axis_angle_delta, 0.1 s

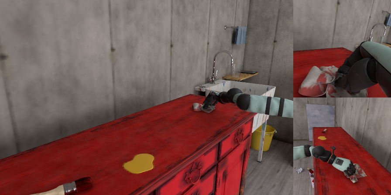R 726 -17 970, 63 0 -78, 50 -76 41, 0, tips 14 37 125, 21 51 126, 5 52 126, -11 49 122, -28 48 109. Base. Camera 131 1079 1360, 67 -69 -27, -72 -69 -1

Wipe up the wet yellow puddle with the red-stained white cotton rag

position: 0.0 0.0 2.3; rotation: -0.49 0.00 0.87 2.3; thumb: 0.7 4.7 -2.9; index: -0.2 -2.6 -1.4; middle: 0.0 -1.4 -0.9; ring: 0.1 -0.7 -0.4; little: 0.0 0.0 0.0
